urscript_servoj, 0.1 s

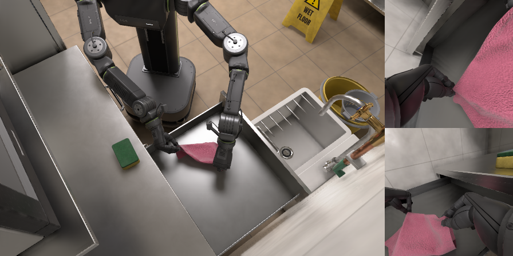R joints 79 -17 -94 39 -130 23 -79, 637 280 77, 6 79 -61, 100 -4 3, 0, tips 13 32 106, 19 41 105, 7 41 107, -8 36 47, -18 35 43. L joints 90 52 -101 55 93 -44 -11, 667 456 50, 1 17 -99, -98 19 2, 0, tips 13 -37 105, 23 -41 105, 5 -38 105, -8 -36 47, -19 -35 43. Torso joints 518. Camera 1042 416 1141, -42 -8 -90, -18 98 0
servoj([1.3717, -0.3041, -1.6340, 0.6803, -2.2698, 0.4028, -1.3738]) # right
rq_move(255) # right
set_thumb([0.013, 0.032, 0.106]) # right
set_index([0.019, 0.041, 0.105]) # right
set_middle([0.007, 0.041, 0.107]) # right
set_ring([-0.008, 0.036, 0.047]) # right
set_little([-0.018, 0.035, 0.043]) # right
servoj([1.5749, 0.9108, -1.7688, 0.9517, 1.6278, -0.7706, -0.1929]) # left
rq_move(255) # left
set_thumb([0.013, -0.037, 0.105]) # left
set_index([0.023, -0.041, 0.105]) # left
set_middle([0.005, -0.038, 0.105]) # left
set_ring([-0.008, -0.036, 0.047]) # left
set_little([-0.019, -0.035, 0.043]) # left
set_torso([0.518])

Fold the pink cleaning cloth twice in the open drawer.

servoj([1.3427, -0.3028, -1.6370, 0.6750, -2.3485, 0.3829, -1.3151]) # right
set_thumb([0.014, 0.052, 0.098]) # right
set_index([0.017, 0.033, 0.101]) # right
set_middle([0.004, 0.031, 0.101]) # right
set_ring([-0.008, 0.035, 0.048]) # right
set_little([-0.018, 0.034, 0.043]) # right
servoj([1.4865, 0.8364, -1.7072, 0.8089, 1.7131, -0.7055, -0.3514]) # left
set_thumb([0.015, -0.055, 0.098]) # left
set_index([0.017, -0.032, 0.101]) # left
set_middle([0.004, -0.031, 0.101]) # left
set_ring([-0.008, -0.036, 0.048]) # left
set_little([-0.018, -0.035, 0.043]) # left
